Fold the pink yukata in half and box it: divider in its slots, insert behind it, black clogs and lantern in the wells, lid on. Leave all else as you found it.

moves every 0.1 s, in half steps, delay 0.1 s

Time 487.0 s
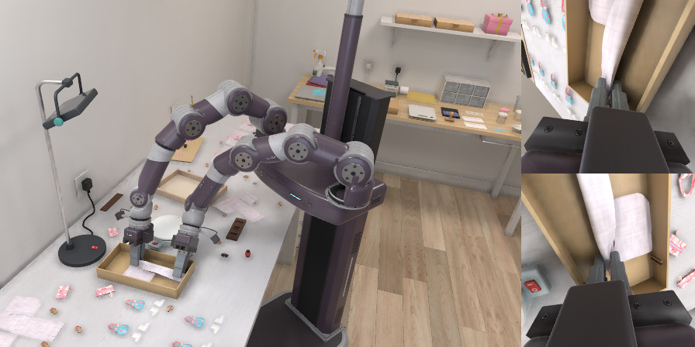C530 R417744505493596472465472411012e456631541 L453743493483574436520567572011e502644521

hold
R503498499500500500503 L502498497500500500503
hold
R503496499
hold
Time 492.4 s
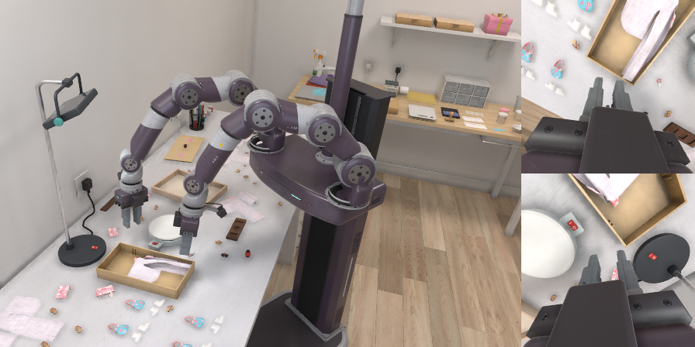C530 R409722529496599490430490429028e453611551 L459713489485598490490509599018e509601499

R490494524503516499500 L512480484523488505500
R490496524501514498504 L514482485521488504497
R491496523501514498500 L516482486521488504500
R491496523503514499500 L517480487521488504500
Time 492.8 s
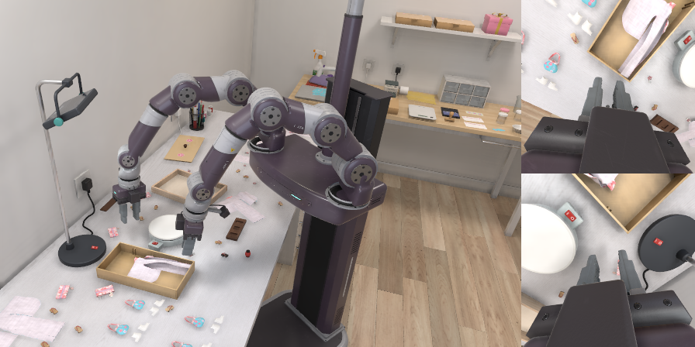C530 R406721534496600492422492438032e452611553 L461709485482598504481492598020e512597491

R490498524503514499500 L521480485521490504500
R488498523504514498503 L525480482523488505500
R487498525504516498500 L527480483525486506500
R489500526503516499500 L529480483525486506505
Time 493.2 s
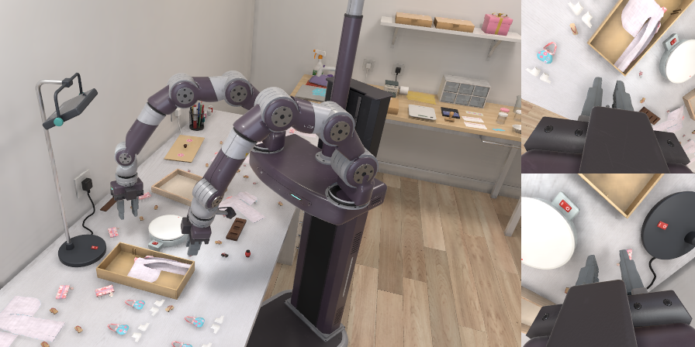C530 R403721539497600495416494447035e450612556 L466705482478596518473476593020e517594484

R488500528501516498500 L532480482525488506500
R488498528501518498504 L535480481526488504500
R488498528503518499500 L537480482524486503500
R489500526503516499500 L537480482523486505500
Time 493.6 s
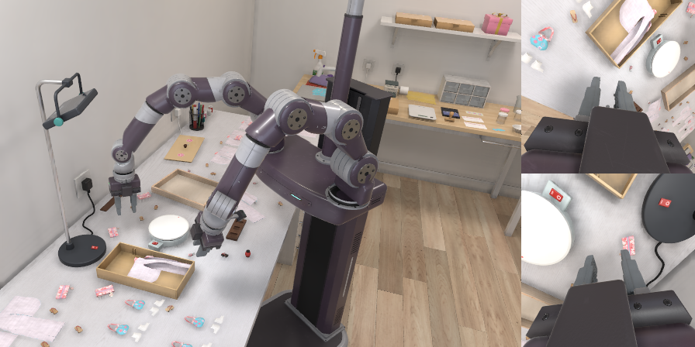C530 R400722544498600496410496456039e448613559 L471701478472591532466460585025e524592477

R489500526504516498500 L534480483523488505500
R489500526504516498504 L534480483523488505503
R488500523503514499500 L532482482521488504500
R491498523503512499500 L531484484521490504496
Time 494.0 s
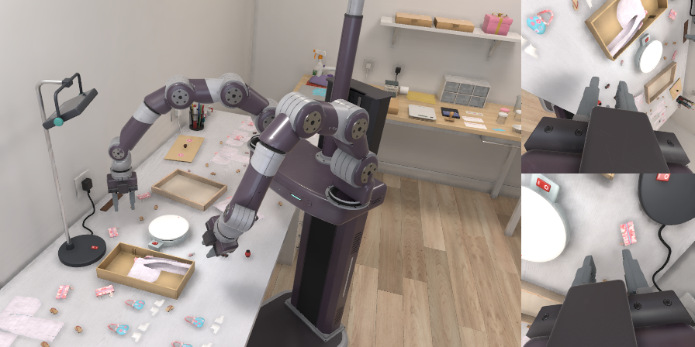C530 R397722551499600498405499469043e447615561 L479697474465582544459444572028e530591471

R491498518503512499500 L527486486518492504500
R492498516501510498500 L526488488515492502500
R493498515500508500500 L523488489513492501500
R495498511500508500505 L520490491511494502500
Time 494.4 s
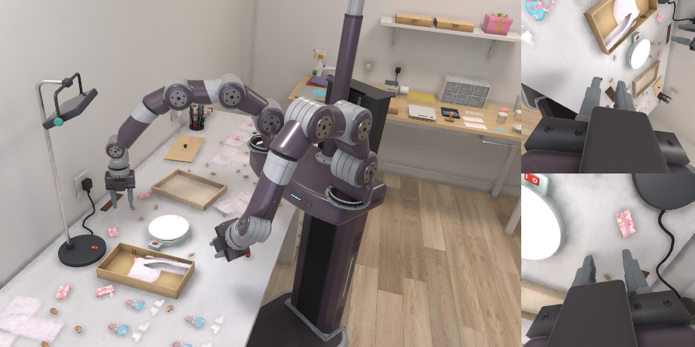C530 R395722554500600500403500476043e445617564 L484694471460576551457435562024e534591465

R498498508 L515492495508496502500
R500498504502502501500 L509496496504498500500
R501498503502502501497 L505498499
hold
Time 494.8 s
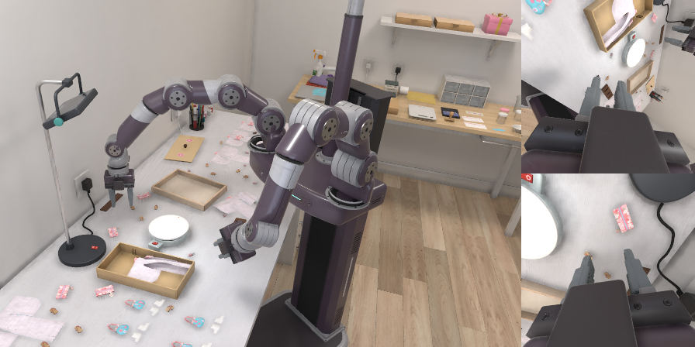C530 R394722556500600500402500480047e445618565 L487693470457572554455431557024e537591463

hold
hold
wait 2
B502501496
B509502486
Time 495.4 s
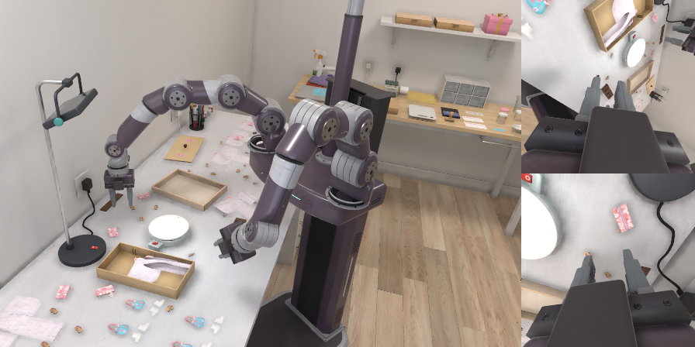C530 R394722556500600500402500481045e445618564 L487693470458572554455431557024e537591463

B518504471
B527506456
B535508444
B541509436
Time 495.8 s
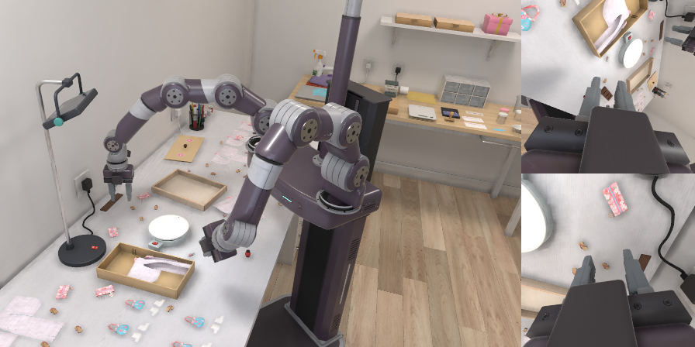C530 R390722566500600500400500491045e442618568 L474693471463572558461431561024e525592459

B543509431
B544509428
B543509431
B540508436
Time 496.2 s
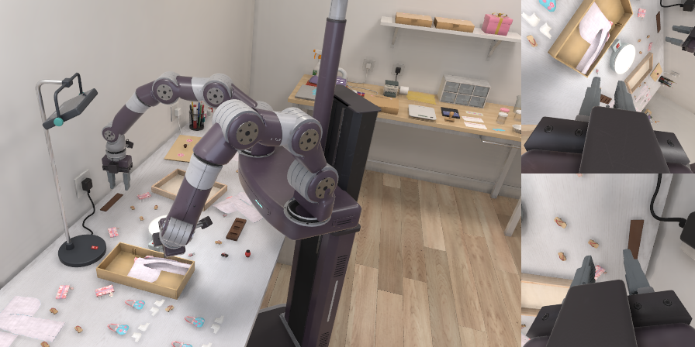C530 R384722583500600500400500508045e436618577 L450693474474572564473431567024e496591454

B533507445
B525506458
B516504474
B507501489
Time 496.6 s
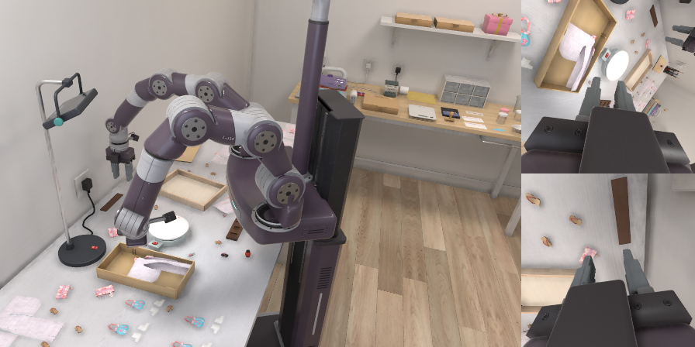C530 R382723601500600500403500526045e432618586 L428693483486572568485431571024e471591454

hold
hold
hold
hold
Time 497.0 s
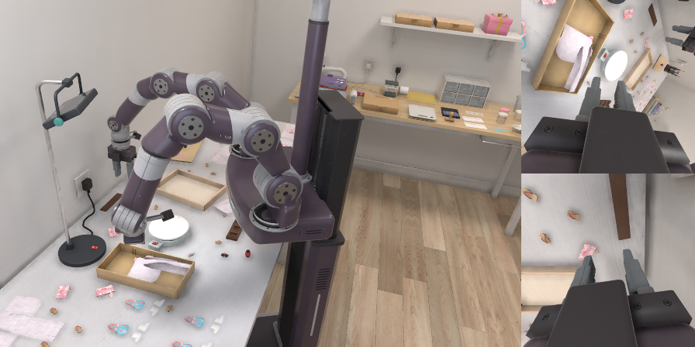C530 R383722603500600500404500527045e432618587 L427693484487572568486431571024e468591455

R498502499
R497506501500500500503
R496512502
R492518502500500500495
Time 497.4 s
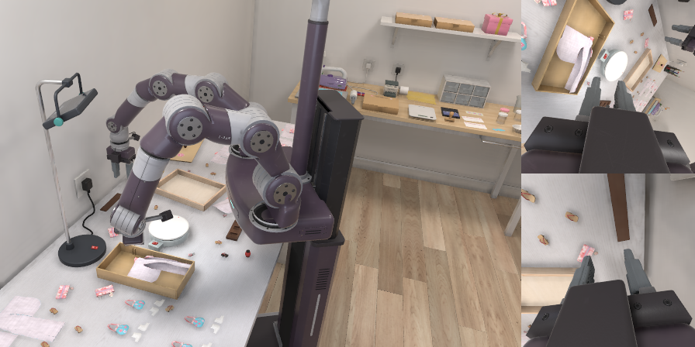C530 R382724603501600500404500527048e432619587 L427693484487572568486431571024e468591455

R489526503
R487530502
R485532502
R485534502501498503500
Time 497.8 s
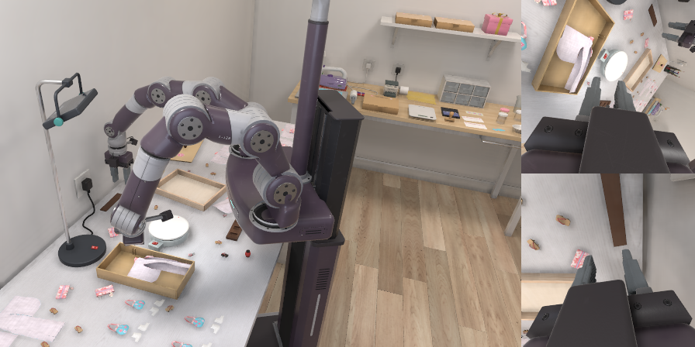C530 R380729603501600500404501527043e430626588 L427693484487572568485431571024e468591455

R486534503
R486534503
R486534503500500500503
R489530503
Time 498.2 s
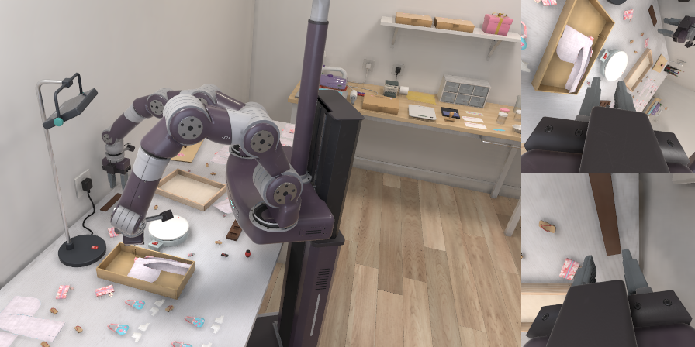C530 R376738604501600500403501526043e428636588 L427693484487572568485431571024e468591455

R493526500501500503494
R496520500501500503500
R500514500
R500514500
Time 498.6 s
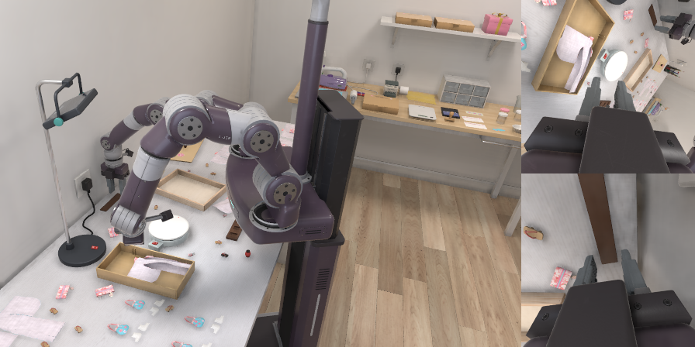C530 R374743605500600500403500526040e428644588 L427693484487572568485431571024e468591455

R500512500
R503512499
R501508498
R501506498
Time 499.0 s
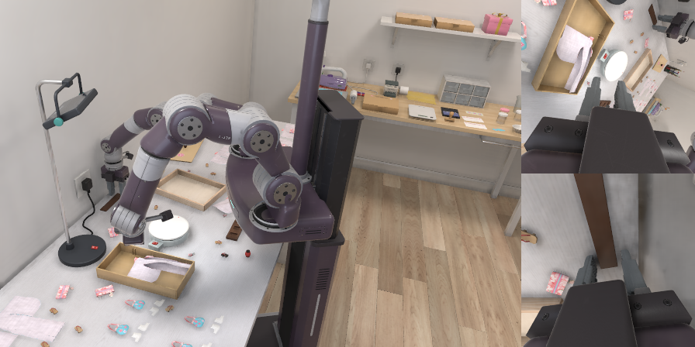C530 R374746605500600500403500526040e428648588 L427693484487572568485431571024e468591455

R501504498
R503502499
hold
hold
R503502499500500500493
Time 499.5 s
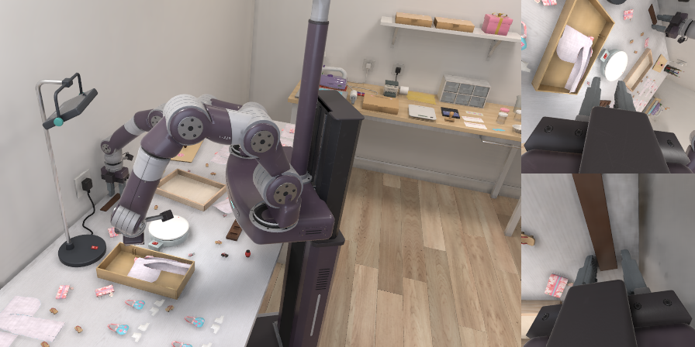C530 R373747605500600500403500526040e428650588 L427693483487572568486431571024e468591455

hold
hold
hold
R503502499500500500485
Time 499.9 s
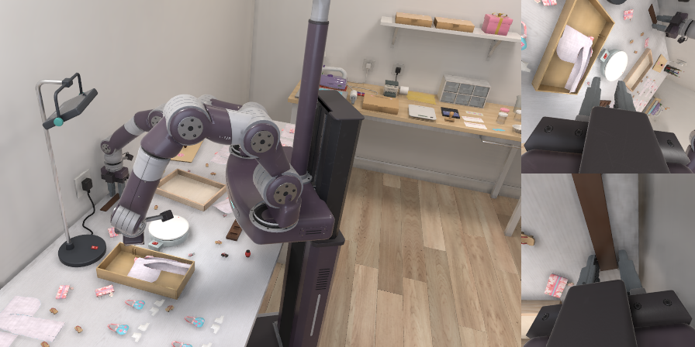C530 R373747605500600500403500526032e428650588 L427693483487572568486431571024e468591455

hold
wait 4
R503500499
hold
R503496499
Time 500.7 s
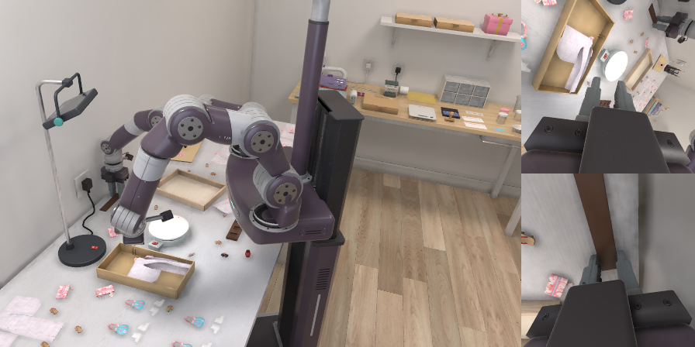C530 R373747605500600500403500526027e428650588 L427693483487572568486431571024e468591455

R504494500
R503490499
R504486498
R504484498
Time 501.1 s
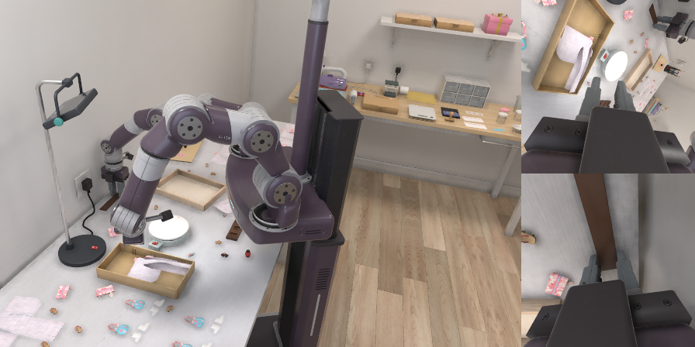C530 R373746605500600500403500526027e428649588 L427693484487572568485431571024e468591455

R505484499
R505484499
R505484499
R507480497
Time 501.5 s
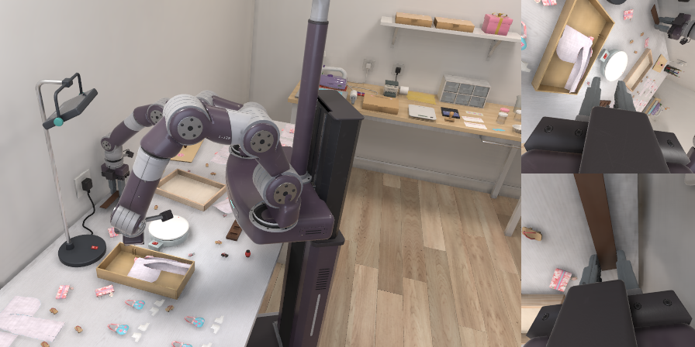C530 R374743605500600500403500526027e428645588 L427693484487572568485431571024e468591455

R510474495
R515468491
R521464489
R524460487
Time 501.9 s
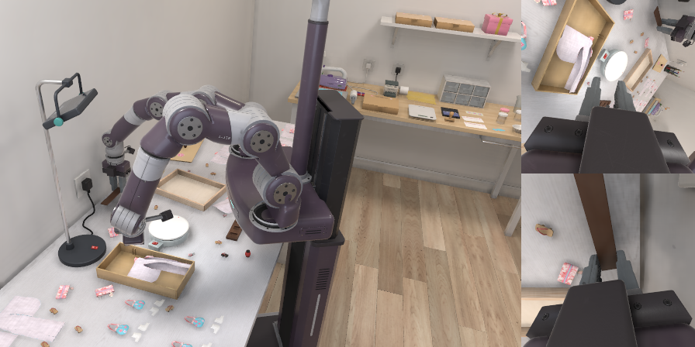C530 R376739604500600500403500526027e428638588 L427693484487572568485431571024e468591455

R523460486
R523464486
R522468487
R517474492
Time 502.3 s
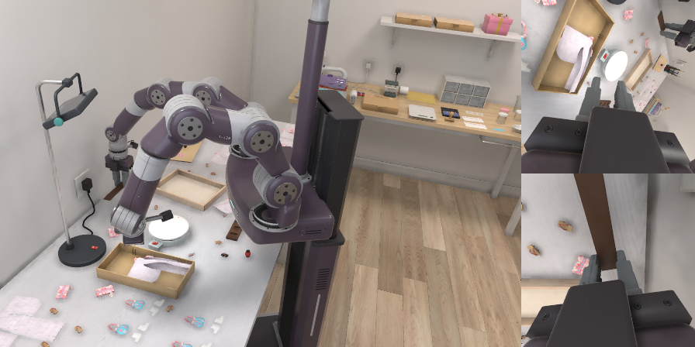C530 R381731601500600500403499526027e430627586 L427693484487572568486431571024e468591455

R511482493
hold
R504496498
hold
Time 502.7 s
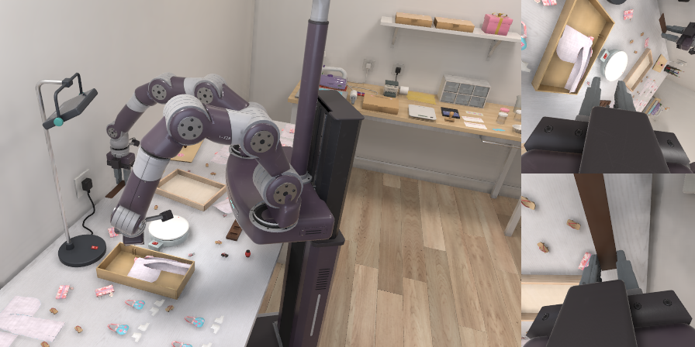C530 R382728599500600500403500526027e431622586 L427693484487572568485431571024e468591455

hold
hold
hold
R502498501
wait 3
R505496496
R505494491498502499500
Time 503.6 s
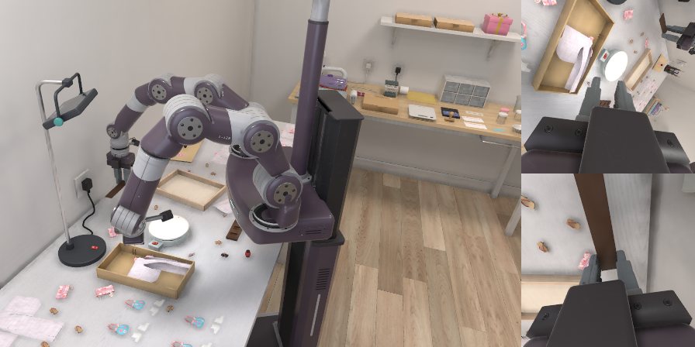C530 R382728600500600500403500526027e431622586 L427693484487572568485431571024e468591455

R509490485498506496500
R515488476496508495500
R519488469496508495500
R523486462494510494500
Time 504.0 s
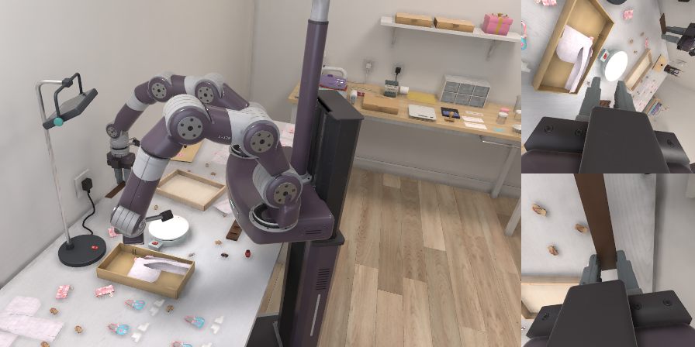C530 R385726596503600498405503530027e431620585 L427693484487572568485431571024e468591455

R526484457493512493500
R528482454491514492500
R530482448489516491500
R531482446489516491500
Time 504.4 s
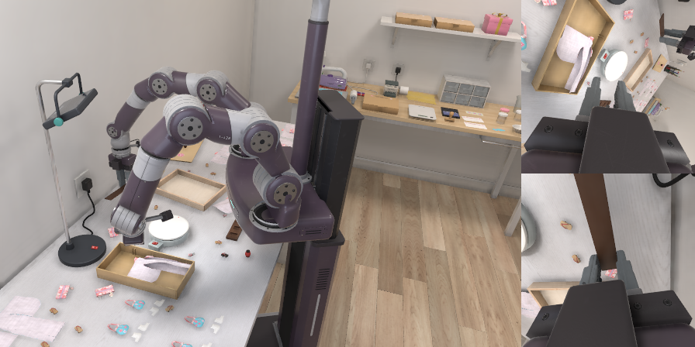C530 R390723587507599492408509538027e432615581 L427693484487572568486431571024e468591455

R534480441489518491500
R536480438487518490500
R536480438488518488500
R537478436488518488500
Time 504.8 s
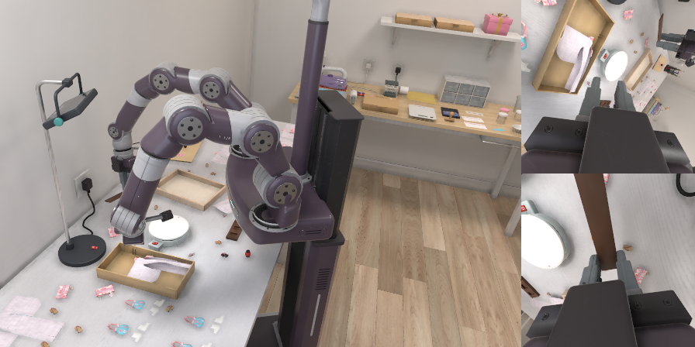C530 R397720574512598483415519549027e433610577 L427693483487572568486431571024e468591455

R537478436487518490500
R536480438487518490500
R535482439487518490500
R531484442487518490500
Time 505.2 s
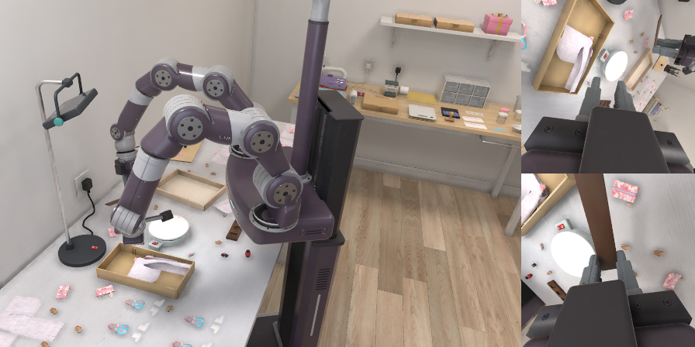C530 R404716561516595474424529558027e436605572 L427693483487572568486431571024e468591455

R530486443487518490500
R531490446489516491500
R530490448489516491500
R530490448489516491500
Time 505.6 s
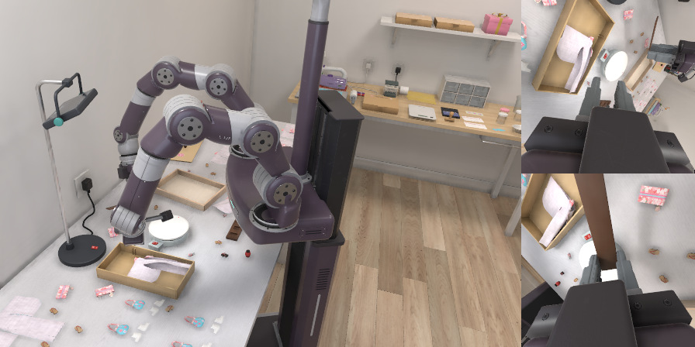C530 R410713549518592465434538565027e437603568 L427693483487572568485431571024e468591455

R528490447489516491500
R530492443489516491500
R530492439487516490500
R531492437487518490500
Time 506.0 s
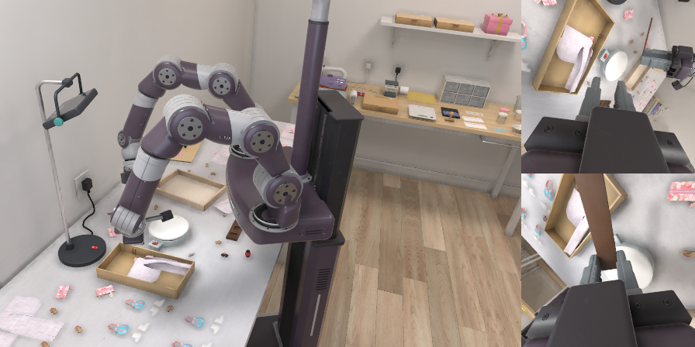C530 R416712537520588456445547569027e439601564 L427693483487572568486431571024e468591455

R533492438487520490500
R533490438487520490500
R533490438487518490500
R531490442487518490500
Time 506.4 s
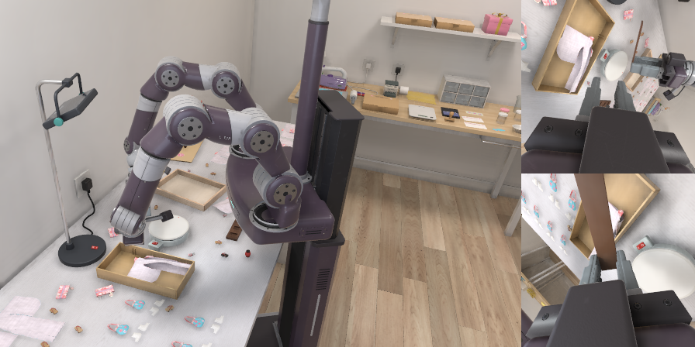C530 R423710523519582446459557572027e441601559 L427693483487572568486431571024e468591455

R531492442487518490500
R530492443489516491500
R530494448489516491500
R526494453490514494500
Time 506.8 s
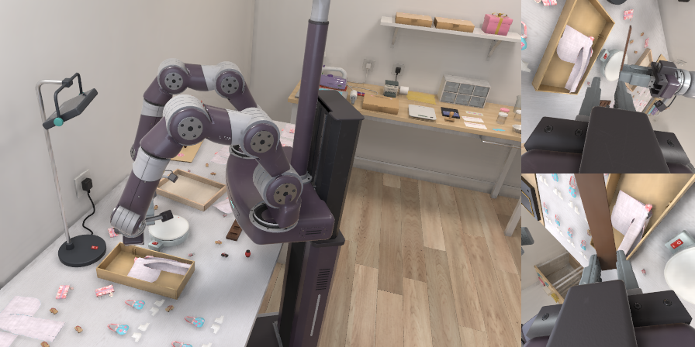C530 R429709511518576438472564571027e444601553 L427693483487572568486431571024e468591455

R524494456490514494500
R521494461493512493500
R517494468493510496500
R515494476493508496500
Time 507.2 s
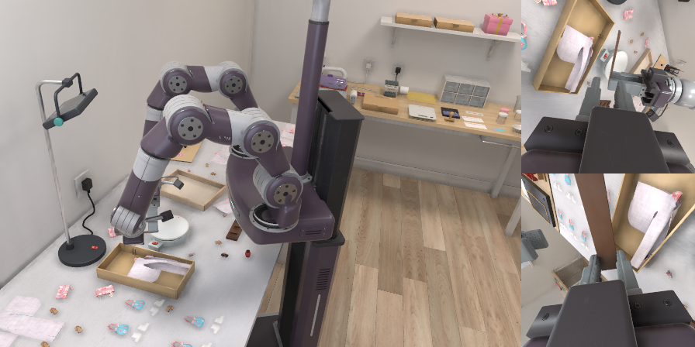C530 R434708502515572432483570570027e446601549 L427693483487572568486431571024e468591455

R510496483495506497500
R506498490
hold
R503498499
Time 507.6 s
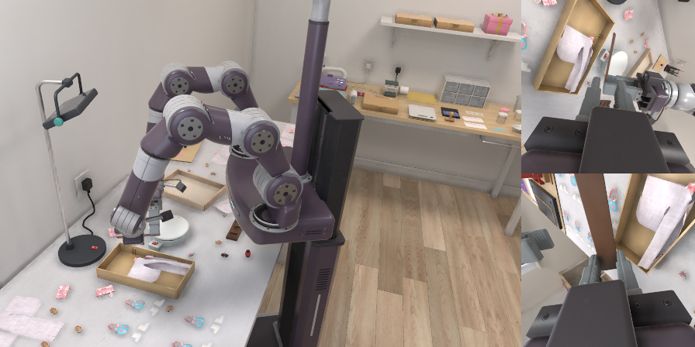C530 R435708499514570430486572568027e447602547 L427693483487572568486431571024e468591455

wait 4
R502500501
R501500503
hold
hold
hold
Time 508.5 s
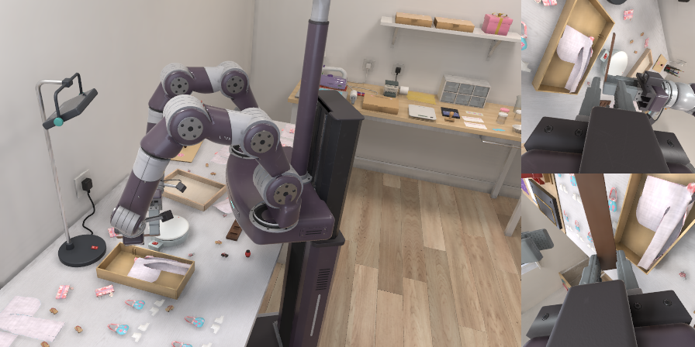C530 R435708499514570430486572568027e447602547 L427693483487572568486431571024e468591455

L502500504
L501502505
L500506507
L499510509500500500503
L499514513
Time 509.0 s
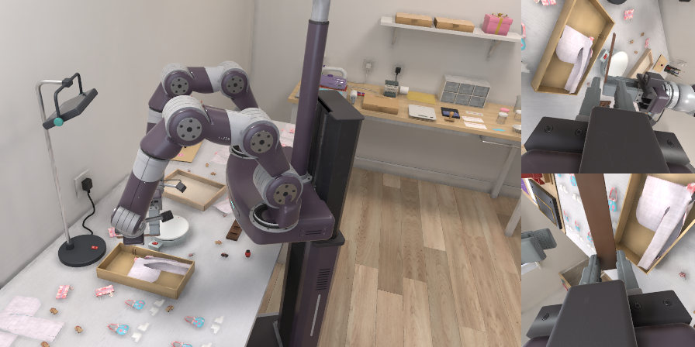C530 R435708499514570430486572568027e447602547 L427694484487572568485431571027e468592455

L498516518500500500494
L497516520
L497518520
L497520520
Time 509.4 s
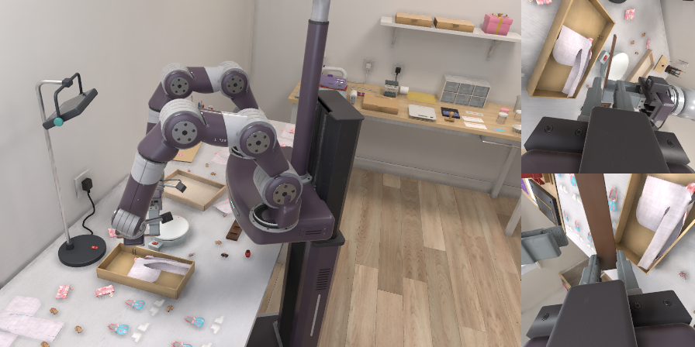C530 R435708499514570430486572568027e447602547 L426698488487572568485431571021e465595457

L497520520501500503497
L497520520
L499520521
L498518518
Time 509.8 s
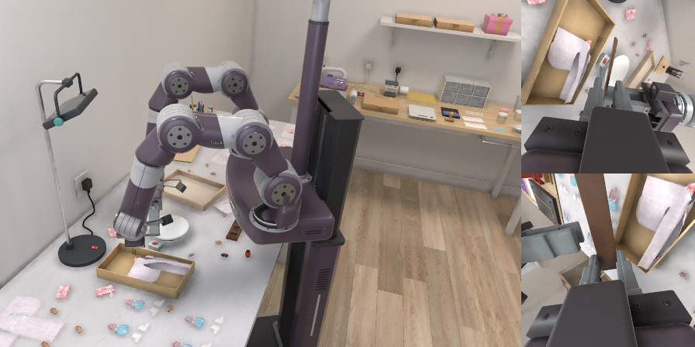C530 R435708499514570430486572568027e447602547 L425703492486572568486431571018e463598459

L497514517500498500500
L498512515
L500512512500500500503
L502508508
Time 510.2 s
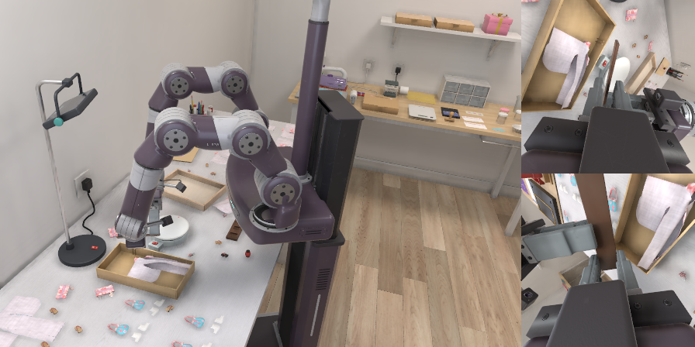C530 R435708499514570430486572568027e447602547 L424706496486572568485431570018e461602461

L501504505500500500495
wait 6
L502498501
L501498503
hold
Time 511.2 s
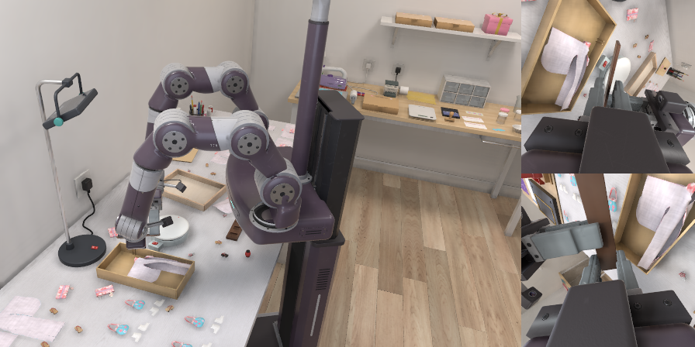C530 R435708499514570430486572568027e447602547 L424707496486572568486431570017e460603462

hold
hold
L502498501499500502492
hold
hold
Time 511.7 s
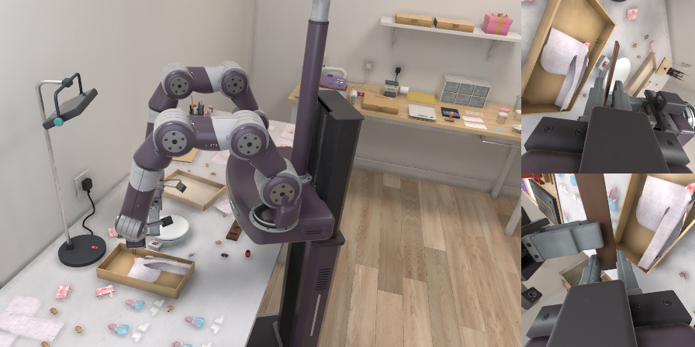C530 R435708499514570430486572568027e447602547 L424707497486572568486431571013e460603462

hold
L502500501500500500493
hold
hold
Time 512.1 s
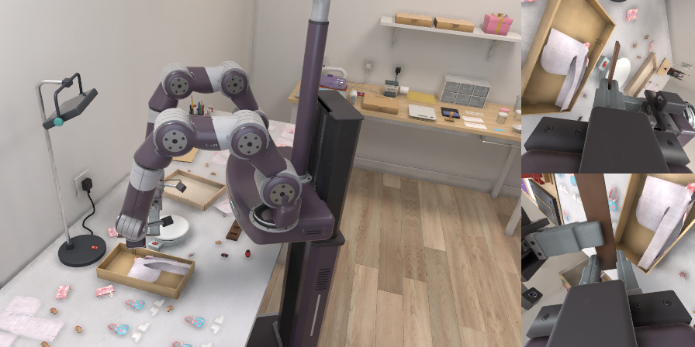C530 R435708499514570430486572568027e447602547 L424707497486572568486431571003e460603462

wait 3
R503498499500502500514
R503498499500502500505
L502498501
hold
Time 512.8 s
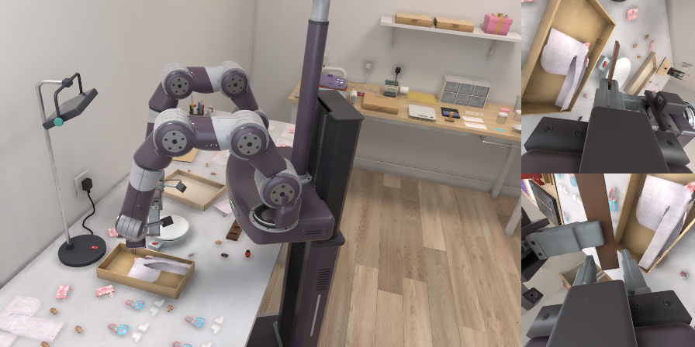C530 R435708499514570430487572569041e448602547 L424707497486572568486431571003e460603462

R502498501500500500505
hold
hold
hold
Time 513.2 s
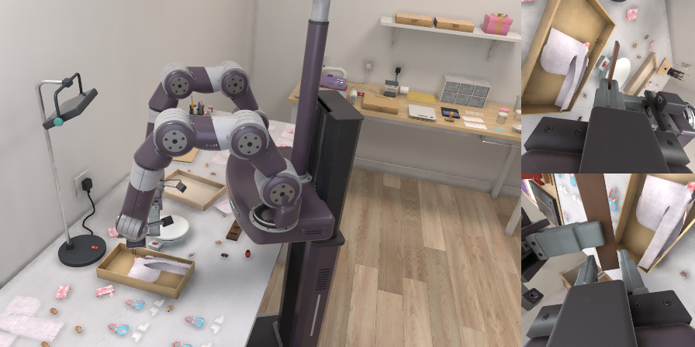C530 R435708499514570430487572569037e448602547 L424707497486572568486431571003e460603462

R502498501499500502503
hold
hold
R501496503
R500492507
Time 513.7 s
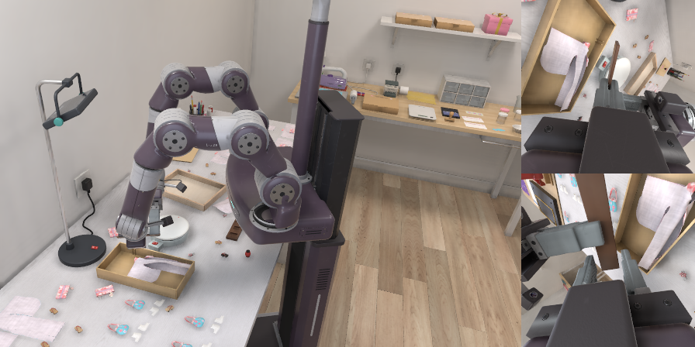C530 R435708499513570429487572568040e448602547 L424707497486572568486431571003e460603462

R498486511
R499484513500500500503
R501482514
R500484516
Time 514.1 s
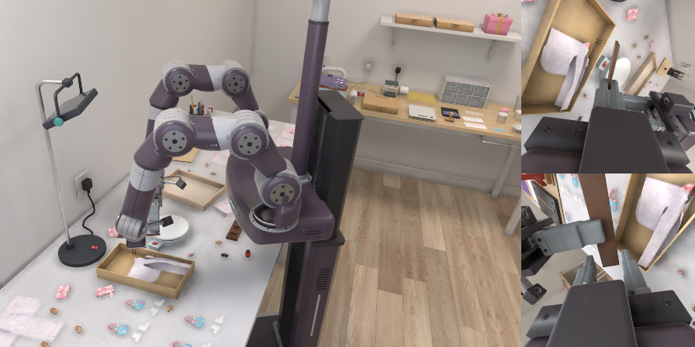C530 R435706501513570429487572568043e448600549 L424707497486572568486431571003e460603462

R498486518
R497488520
R496490521
R496492526500498500504 L501498498
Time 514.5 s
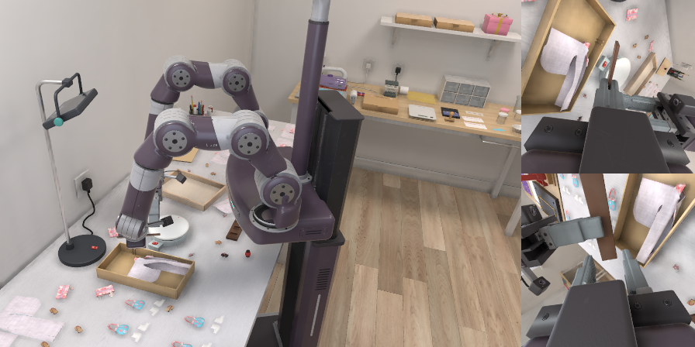C530 R434703505513570429487572568043e449597552 L424707497486572568486431571003e460603462

R494494529 L502498497
R495494532 L502498497
R494496534 L501498498
R492496533500500500503 L501498498
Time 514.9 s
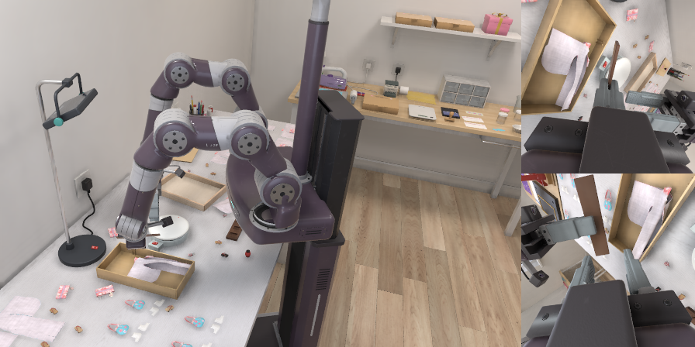C530 R433702510514569429486572568047e448596556 L424707496486572568486431571003e460603462

R491496530 L501500498
R492498525 L501500498
R492500521503500499500 L500498500500502500500
R491500518 L500500500499506502500
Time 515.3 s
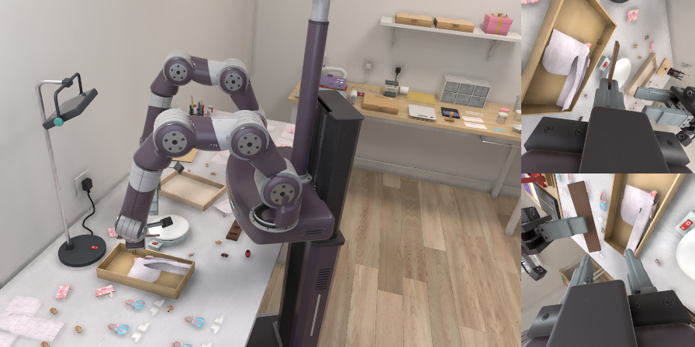C530 R430701517514569429486572568050e447596561 L424708496486572568486431571003e460603461

R490500517504500500500 L501500503498508503500
R489502519506500501506 L500500504497512505500
R489504519506500501500 L498502503494516506500
R490506517508500502497 L496504502494518506500
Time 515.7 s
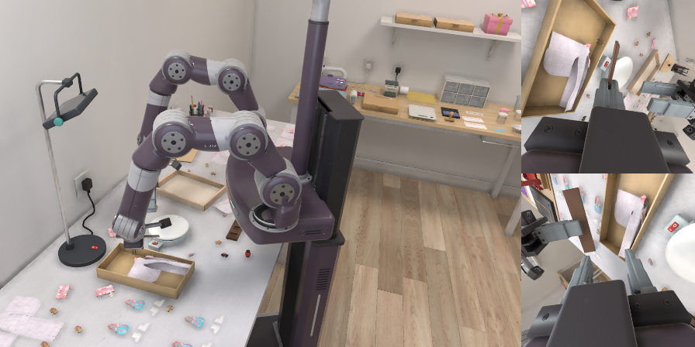C530 R428701521514571431487570570056e446596563 L423708496489573568492432572003e459603462

R488506516508500502500 L496504502493520507500
R488506516510500504500 L498504503492522509500
R490506517511500502500 L495504504492524509500
R490506517512500503500 L495504504492526509500
